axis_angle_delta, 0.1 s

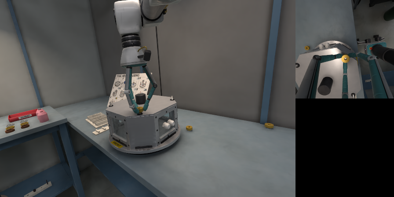R 461 -226 180, 0 -1 -100, -75 66 -1, 23, tips 0 -15 199, 16 10 199, -16 11 199. Base. Camera 170 -572 328, 67 70 -25, 70 -71 -10

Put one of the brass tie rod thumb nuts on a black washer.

position: -0.2 -0.1 0.0; rotation: -0.01 -0.01 -1.00 39.0; gripper: 0.8; thumb: 0.0 1.6 -0.6; index: -3.2 -1.2 -1.4; middle: 3.1 -1.4 -1.4
base: 0.0 0.0 0.0
